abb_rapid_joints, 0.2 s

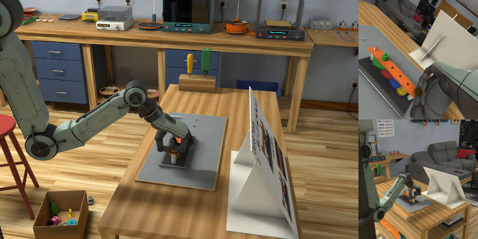R joints 26 3 121 -3 -88 5, 520 -202 70, -1 1 -100, 86 -52 -1, 15, tips 21 32 128, 26 79 130, 8 54 84, -13 50 75. Torso joints 671. Base. Camera -8 -1076 740, 47 75 -47, 85 -52 1
MoveAbsJ [25.6,2.8,121.2,-3.1,-87.7,4.6], vmax, fine, tool0;
g_MoveTo 14.9;
Set_thumb [20.5,32.5,128.4];
Set_index [26.1,78.8,130.4];
Set_middle [8.3,54.3,84.5];
Set_ring [-13.4,49.7,75.2];
Set_torso [670.9];
Set_base [0.0,0.0,0.0];

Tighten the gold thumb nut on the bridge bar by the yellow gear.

MoveAbsJ [25.6,2.8,121.2,-3.2,-87.8,4.6], vmax, fine, tool0;
g_MoveTo 10.9;
Set_thumb [7.1,35.6,128.5];
Set_index [37.9,74.7,130.4];
Set_middle [8.3,54.3,83.7];
Set_ring [-13.3,49.7,75.3];
Set_base [-0.3,0.0,0.0];
